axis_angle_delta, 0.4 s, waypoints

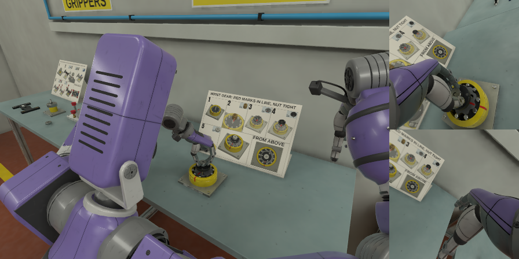R 527 -340 1170, 0 0 -100, 100 0 0, 96, tips 15 -12 123, 21 106 124, 4 106 125, -13 107 122. L 528 60 952, 0 0 -100, -74 68 0, 19, tips 21 -29 124, 24 -63 124, 6 -64 125, -10 -43 56. Base. Camera -48 -334 1463, 71 53 -47, 59 -81 -2

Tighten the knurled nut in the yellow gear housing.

right position: 0.0 0.0 0.0; thumb: 0.0 0.0 0.0
left position: 0.1 0.1 0.0; rotation: 0.05 -0.02 1.00 2.8; gripper: 0.4; thumb: -1.0 -3.0 -1.3; index: -0.3 1.2 -0.4; middle: 0.0 1.5 -0.6; ring: 0.0 0.1 0.1
base: 0.0 0.0 0.0
